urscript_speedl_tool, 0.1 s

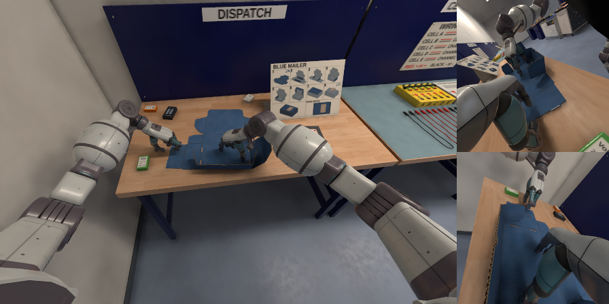R 17 674 573, 0 100 0, -87 0 50, 70, tips 21 -3 154, 20 119 155, 9 55 82. L -286 675 592, 9 100 0, -100 9 0, 21, tips 24 -29 133, 25 -87 135, 9 -54 93. Base. Camera 695, 0 76 65, 100 0 0

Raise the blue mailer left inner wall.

speedl(in_tool([0.000, 0.000, 0.000, 0.00, 0.00, 0.00]), a=5) # right
rq_move(137) # right
set_thumb([0.005, 0.027, -0.002]) # right
set_index([0.004, -0.022, 0.003]) # right
set_middle([0.000, 0.000, 0.000]) # right
speedl(in_tool([0.013, -0.008, 0.061, 0.00, 0.00, 0.00]), a=5) # left
rq_move(209) # left
set_thumb([0.000, 0.000, 0.000]) # left
set_index([0.000, 0.000, 0.000]) # left
set_middle([0.000, 0.000, 0.000]) # left
set_base([0.000, 0.000, 0.00])
